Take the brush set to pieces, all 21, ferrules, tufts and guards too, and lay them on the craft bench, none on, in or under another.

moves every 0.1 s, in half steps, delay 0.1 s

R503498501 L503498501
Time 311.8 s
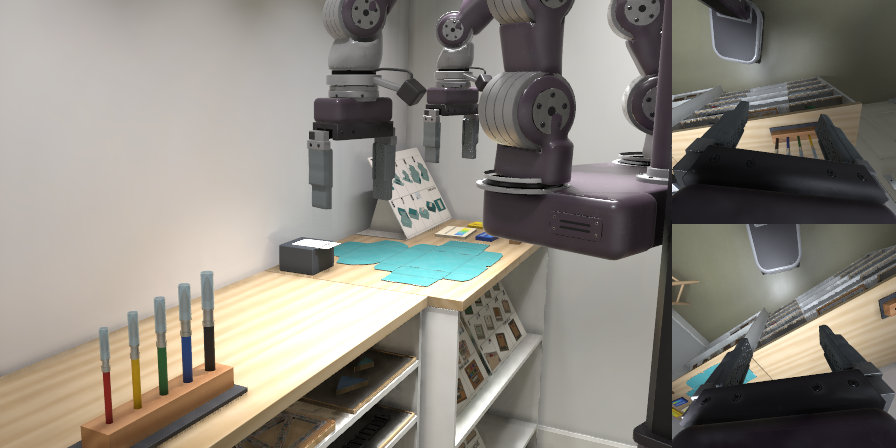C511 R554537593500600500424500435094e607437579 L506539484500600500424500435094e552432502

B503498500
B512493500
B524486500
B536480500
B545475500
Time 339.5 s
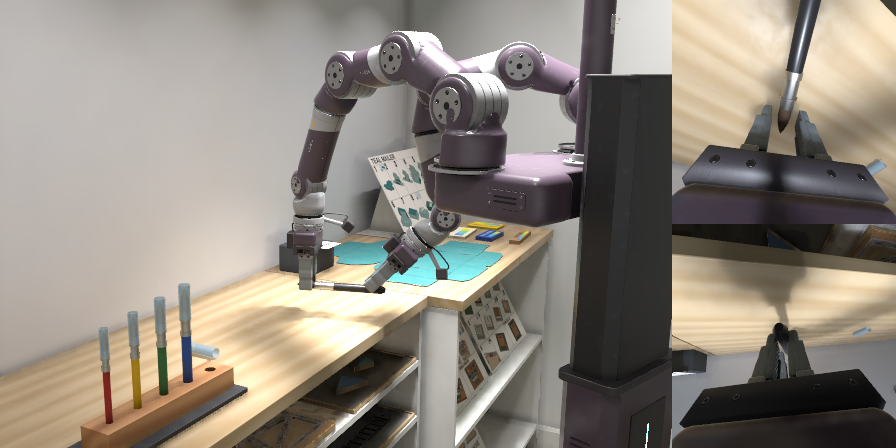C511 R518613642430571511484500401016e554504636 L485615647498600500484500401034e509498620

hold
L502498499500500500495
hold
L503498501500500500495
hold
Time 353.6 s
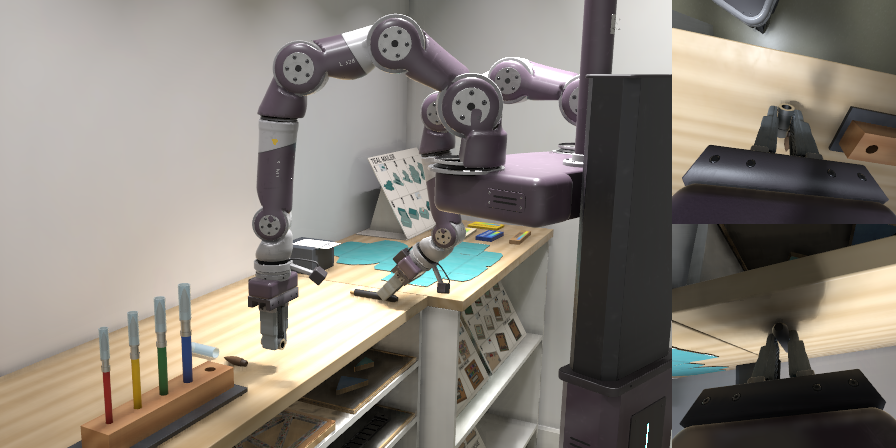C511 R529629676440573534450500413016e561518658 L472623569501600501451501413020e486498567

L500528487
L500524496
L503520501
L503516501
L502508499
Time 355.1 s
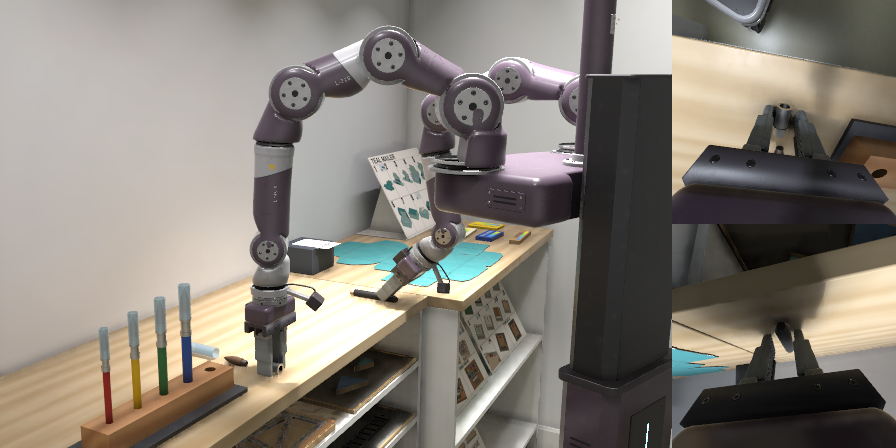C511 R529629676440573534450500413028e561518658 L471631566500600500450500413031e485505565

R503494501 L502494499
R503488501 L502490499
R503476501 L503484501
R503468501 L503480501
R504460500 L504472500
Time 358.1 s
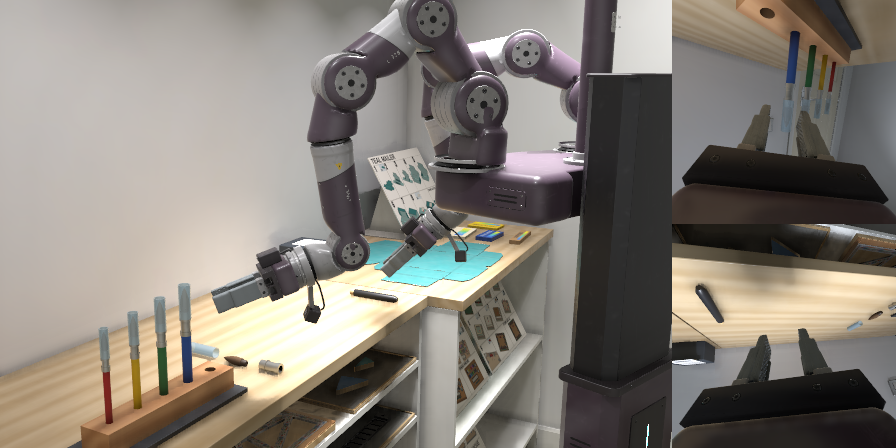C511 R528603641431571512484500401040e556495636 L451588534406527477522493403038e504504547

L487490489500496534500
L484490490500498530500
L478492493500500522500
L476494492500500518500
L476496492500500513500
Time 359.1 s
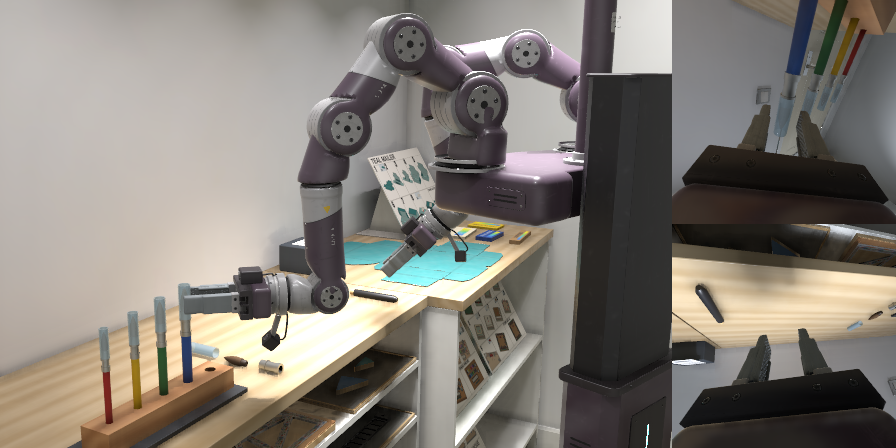C511 R528603641431571512484500401040e556495636 L439586530403500475525500403038e502518546

hold
hold
L502498499
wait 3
L504498503
L502498504500500500495
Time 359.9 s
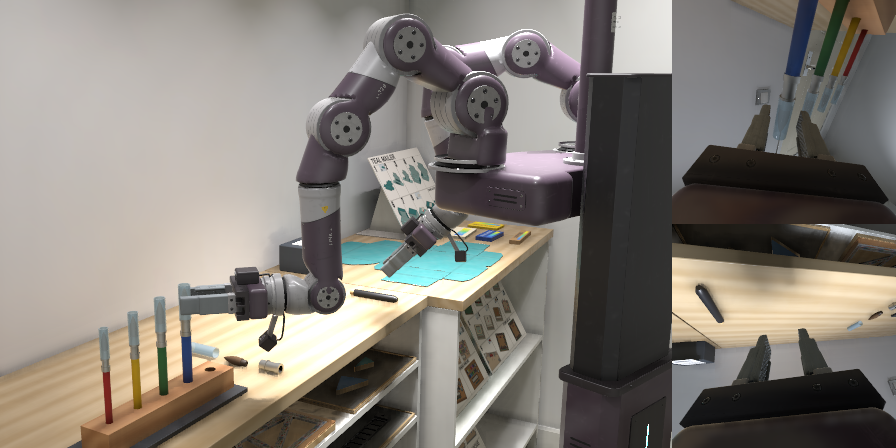C511 R528603641431571512484500401040e556495636 L438586530403500475525500403038e502518546

hold
L503496501500500500495
hold
L502498499500500500495
L502498499
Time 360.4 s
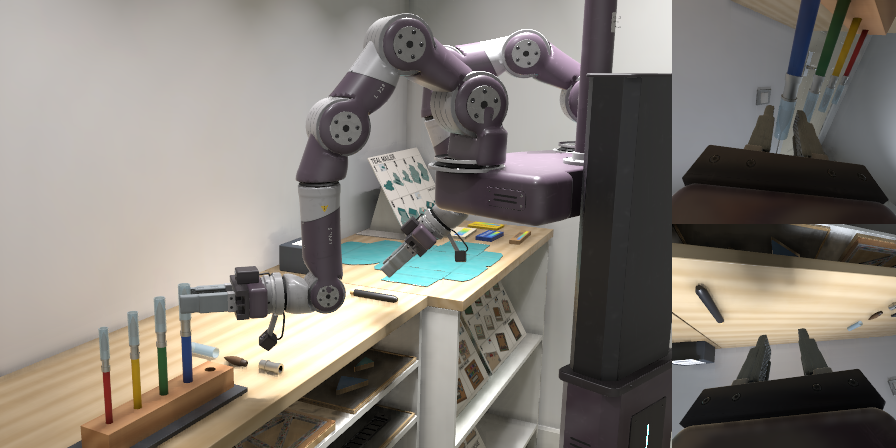C511 R528603641431571512484500401040e556495636 L438586530403500475525500403024e502518546

L503498501500500500495
hold
L503496501500500500495
hold
hold
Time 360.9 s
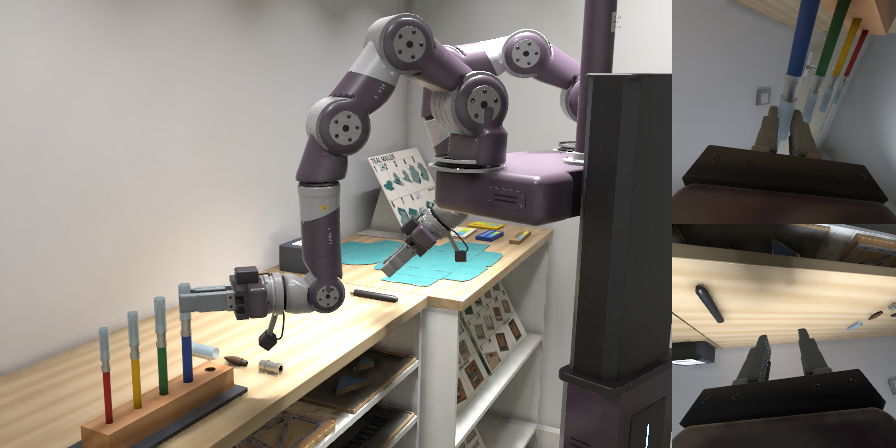C511 R528603641431571512484500401040e556495636 L438586530403500475525500403019e502518546

L504498498
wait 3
L503494501
L503492501
L503486501
L503480501
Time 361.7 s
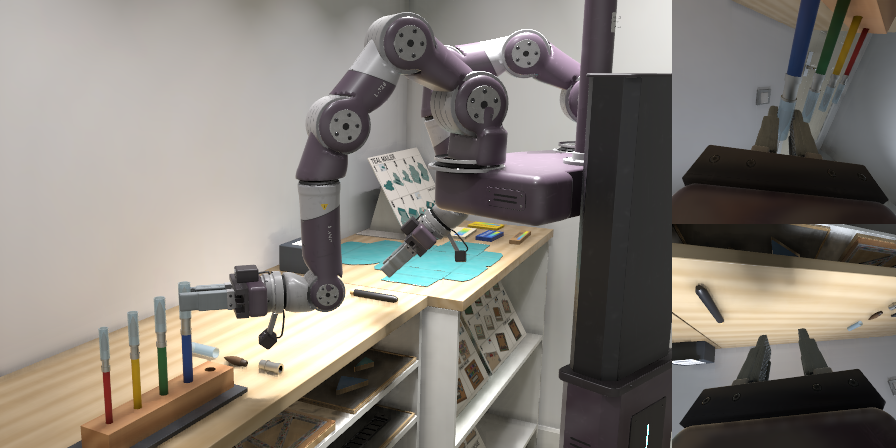C511 R528603641431571512484500401040e556495636 L438585530403500475525500403019e502517546

L502474499
L504472500
L504470500
L503470501
L503470501
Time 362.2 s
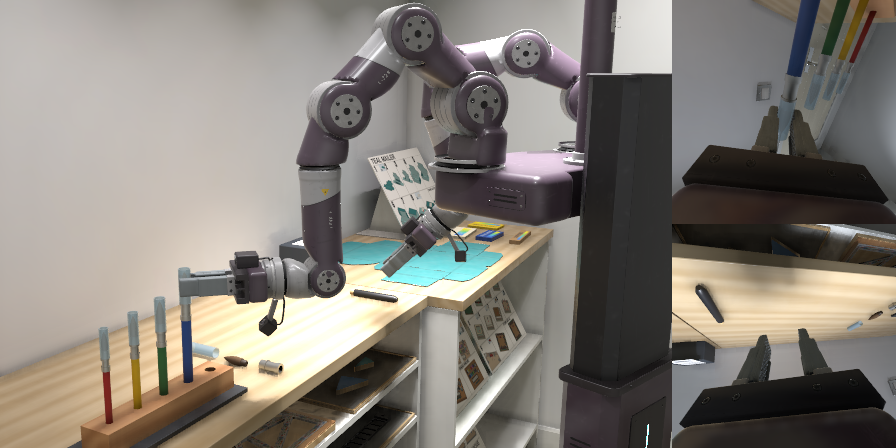C511 R528603641431571512484500401040e556495636 L438579530403501475525500403019e502510546

L503470501
L506476508504502498500
L508482516506504495500
L511490526507506492500
L512496532510506488500
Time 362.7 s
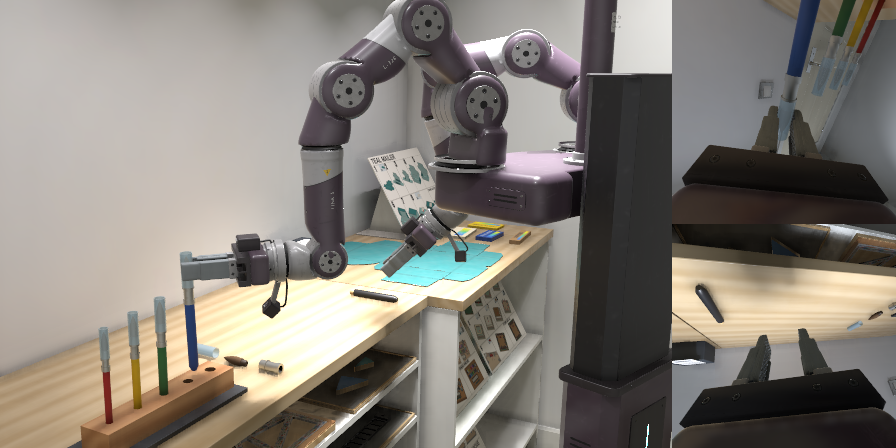C511 R528603641431571512484500401040e556495636 L440574533403505478522503403019e503502548

L515500542513508482500
L519504549516510478500
L524508560517510476500
L525510570518512473500
L528512580517514471500
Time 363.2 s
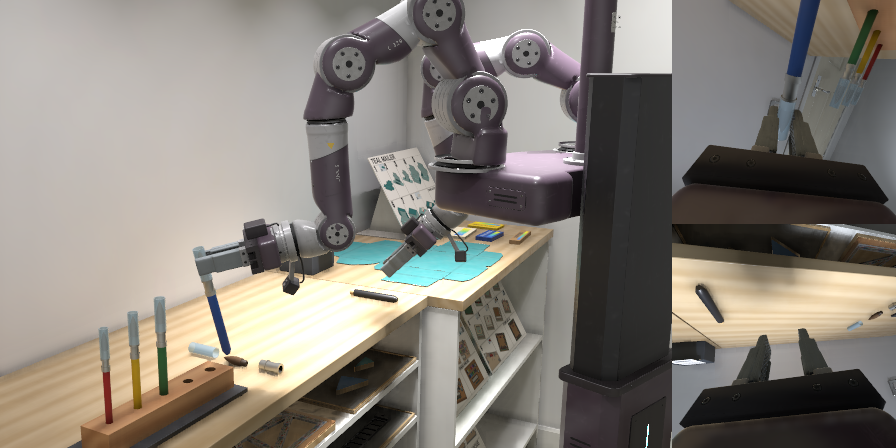C511 R528603641431571512483500401040e556495636 L444576547405527488516513402019e504491555

L532516587516518469500
L535520590514518470500
L538524591513520469500
L537530593510520468500
L538532595509520469500
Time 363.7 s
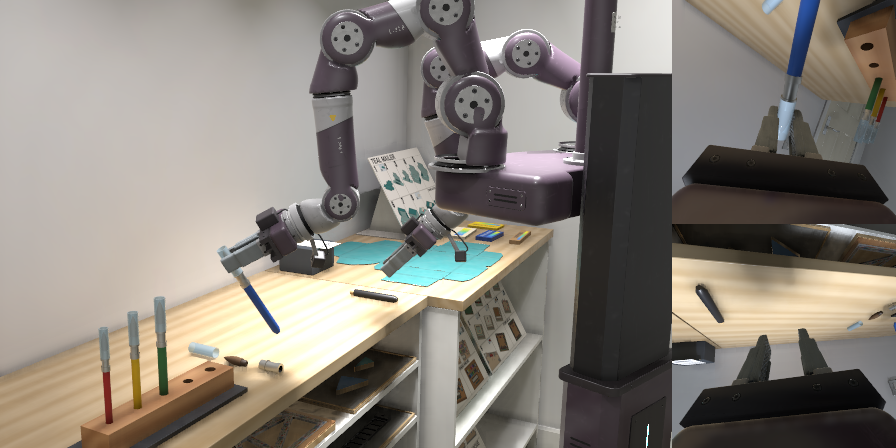C511 R528603641431571512483500401040e556495636 L453582571416553507506521402019e506482567

L540534594508520467500
L540536594505520466500
L540536594503520467500
L538536595501520468500
L538536595499520467500
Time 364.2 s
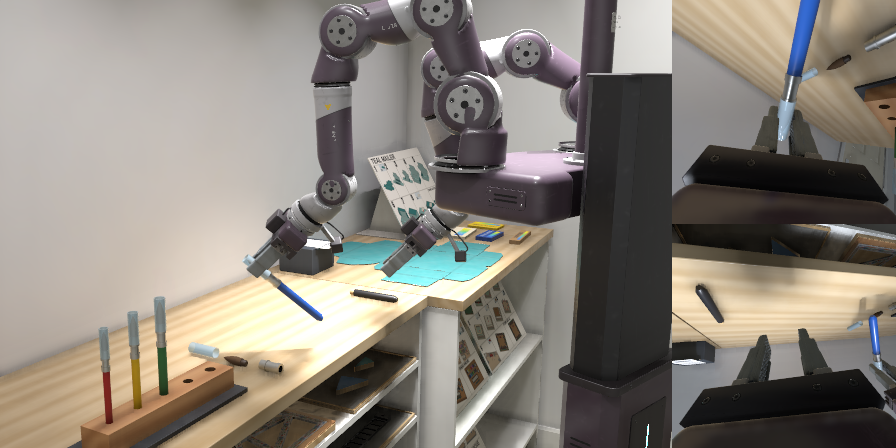C511 R528603641431571512483500401040e556495636 L462592596437574521496524403019e507480581

L539536592497520468500
L542534591494518467500
L542534591492516468500
L541532589491516469500
L539532588489516470500
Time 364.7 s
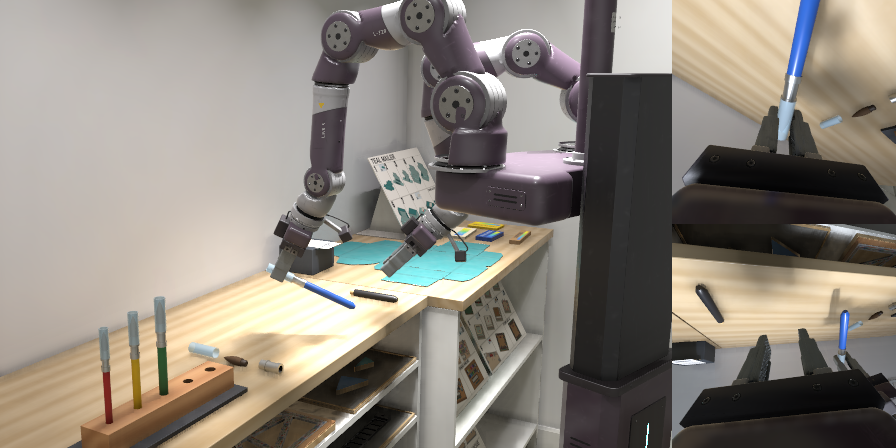C511 R528603641431571512483500401040e556494636 L473601620464590523488520403019e508482596

L536534583488512472500
L535534576486510473500
L534532570484506474500
L531530565481504476500
L528524555483504480500
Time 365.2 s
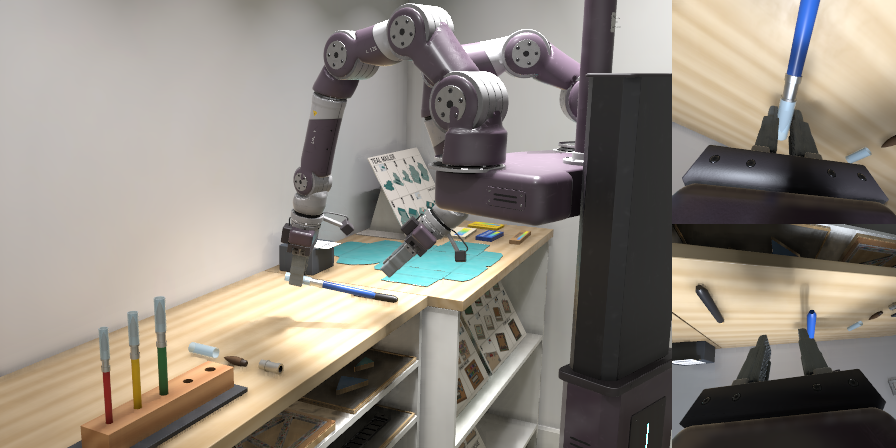C511 R528603641431571512483500401040e556494636 L481611639488599511484509402019e509491611

L522520543485502483500
L518516531489500488500
L516512523491500491500
L512506514495500494500
L508504507495500496500
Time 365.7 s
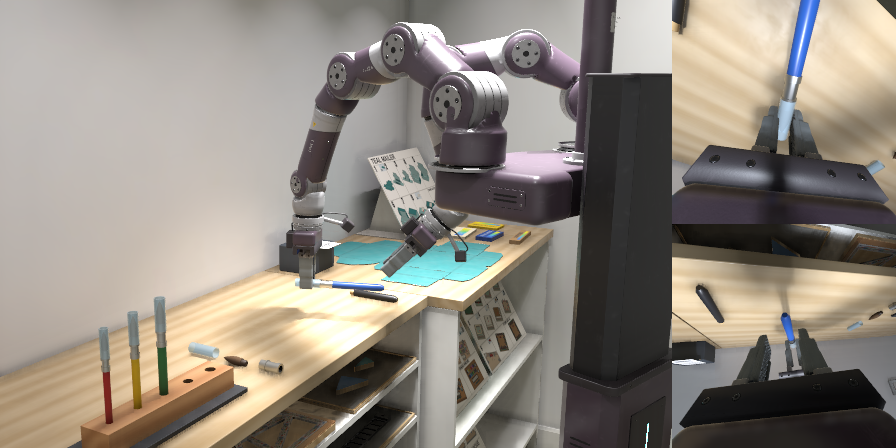C511 R528603641431571512483500401040e556494636 L485615647500600500484500401019e510499618

hold
L504500500
L503498501
hold
R502500499
R497504499
R490510498
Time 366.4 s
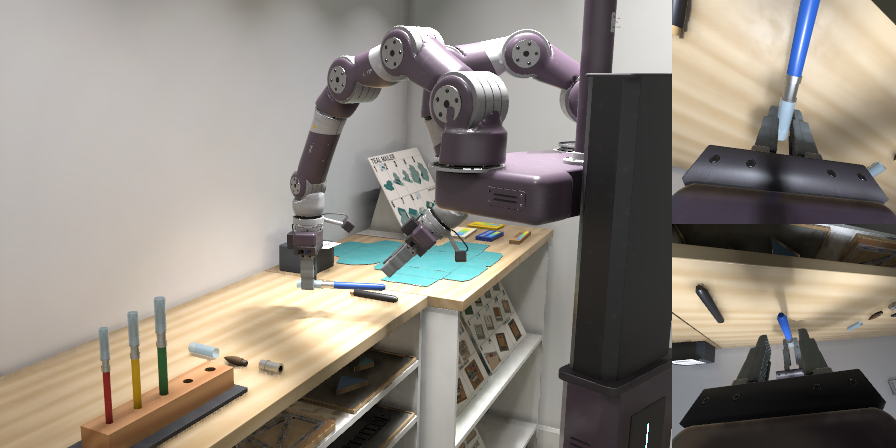C511 R528604641431571512484500401040e556495636 L485616647500600499484499401019e510500618

R482518500
R474524502
R472528503
R474526502
R480520501
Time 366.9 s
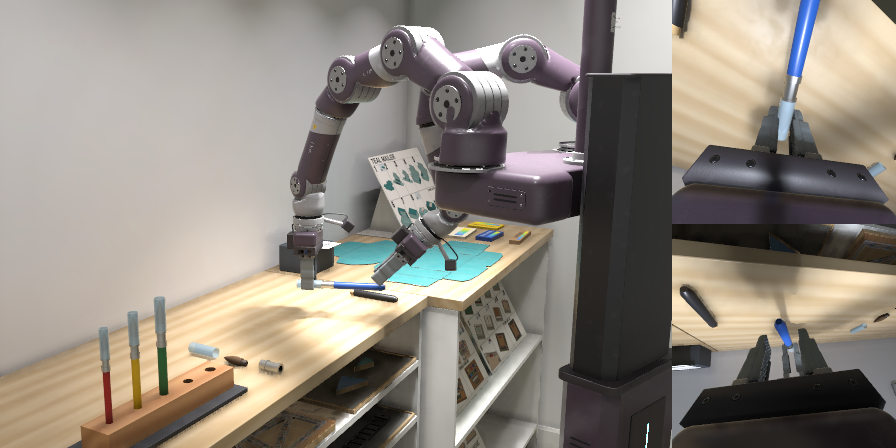C511 R521610641431571512483500401040e554501635 L485616647500600499484499401019e510500618

R488512502
R496504500
hold
hold
R503498501501500502460
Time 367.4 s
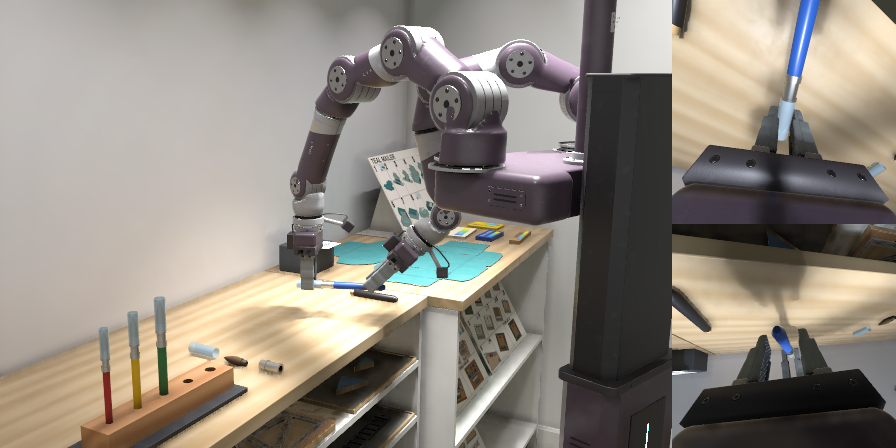C511 R519613642431571512484500401040e554503635 L485616647500600499484499401019e510500618

hold
hold
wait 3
L500496500
L498496501
L496498502
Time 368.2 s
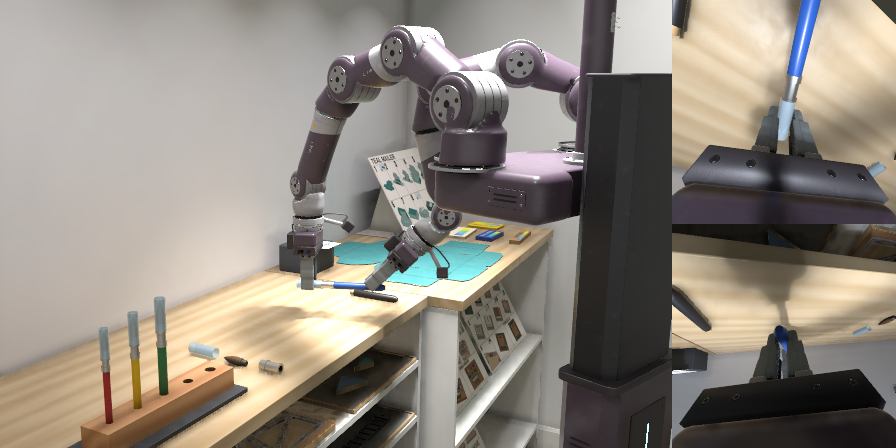C511 R518612642430571512484500401014e554503635 L485615647501600499484499401019e510500618

L492498502
L489498501
L491498500
L488498502
L485498501
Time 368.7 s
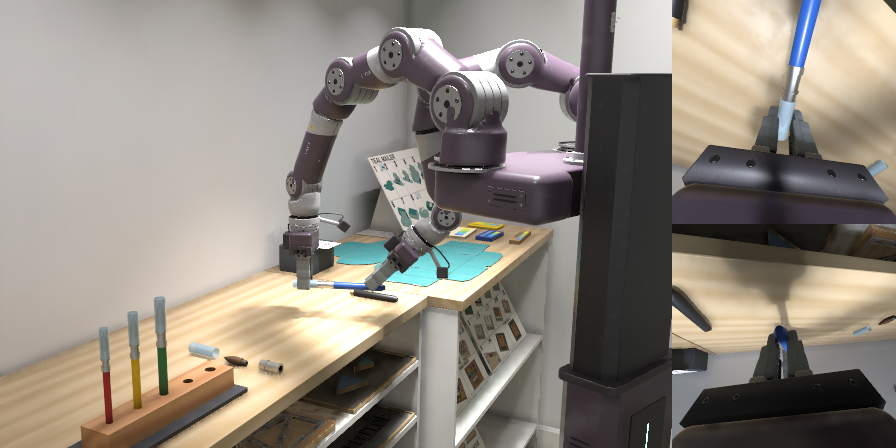C511 R519613642430571512483500401014e554503635 L482615648501600499484499401019e509501618

L480500501
L477500503
L471498504
L467498506
L467496506
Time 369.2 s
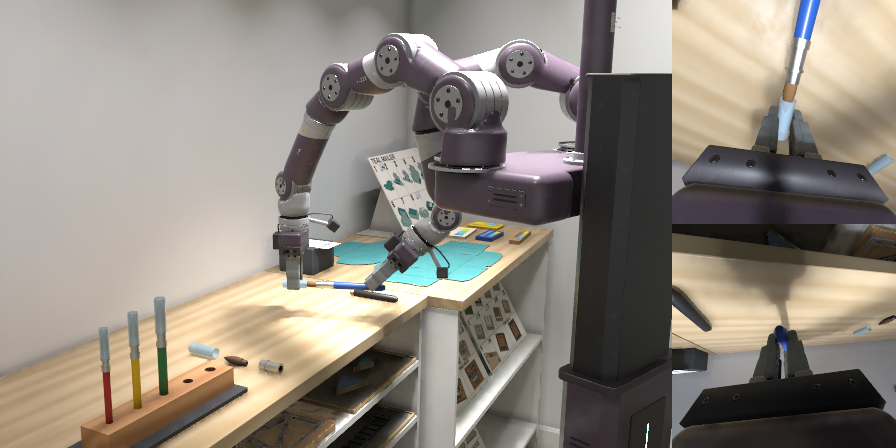C511 R519613642430571512483500401014e554503635 L475616649501600499484499401019e505505617

L472496503
L485498501
hold
hold
hold
